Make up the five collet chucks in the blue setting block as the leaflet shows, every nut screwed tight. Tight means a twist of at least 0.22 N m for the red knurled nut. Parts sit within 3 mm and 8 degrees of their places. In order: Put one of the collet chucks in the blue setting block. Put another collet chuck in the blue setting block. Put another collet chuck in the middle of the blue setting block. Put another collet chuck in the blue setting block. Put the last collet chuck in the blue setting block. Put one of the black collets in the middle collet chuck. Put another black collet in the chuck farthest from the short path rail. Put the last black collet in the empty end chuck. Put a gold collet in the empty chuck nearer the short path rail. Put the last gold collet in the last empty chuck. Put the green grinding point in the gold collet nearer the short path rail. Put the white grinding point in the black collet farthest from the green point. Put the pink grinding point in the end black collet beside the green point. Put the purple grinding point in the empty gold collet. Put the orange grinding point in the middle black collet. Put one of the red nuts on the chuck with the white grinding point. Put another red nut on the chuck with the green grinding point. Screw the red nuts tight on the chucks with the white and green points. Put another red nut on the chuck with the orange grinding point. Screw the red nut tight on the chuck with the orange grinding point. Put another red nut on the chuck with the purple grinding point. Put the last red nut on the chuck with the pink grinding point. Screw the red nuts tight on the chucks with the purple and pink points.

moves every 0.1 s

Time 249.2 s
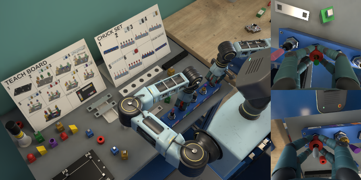C555 R602760446500600500412500452012t519486630i519514631m481515630r481486631e679703448 L558760409500600500564500577004t520510627i519490628m481486629r481515630e495703366

R500499499500565500500t500504499r500510496 L500499497500565500500
R500499499500566500500 L500499497500565500500
R500499499500566500500e501498501 L500499497500565500500
R500499498500565501500 L500499497499565500500
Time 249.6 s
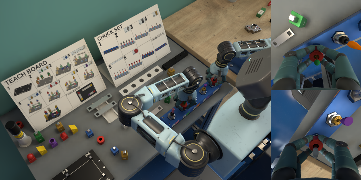C555 R602760446500600500405500530012t519486630i519514630m481515630r481486631e678703448 L558760409500600500600500507004t520510627i519490628m481487629r481515630e495702366

R500499498501565501500 L500499497499565500500i500524486m500528484
R500499498500565500500i500492497m500492498 L499499497500565500500
R500499499500565500500t500503499m500493498r500509497 L499499497500566500500
R500499499500566500500i500493497r500508497 L499499497500565500500
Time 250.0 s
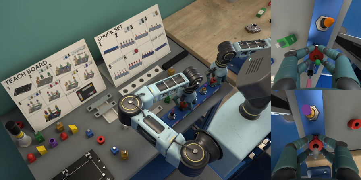C555 R602760446500600500455500590012t519486630i519514630m481515631r481486631e678703448 L558760409500600501574501433004t520510627i519490628m481486629r481515630e495701366

R500499498501566500500m500494498 L499499498499565500500
R500499498501565500500t499502499i500494498r500507497 L499499498499565500500
R500499498500565501500m500495498 L499499498499565500500
R500499499500565501500 L499499498500565500500i500523486r500471484
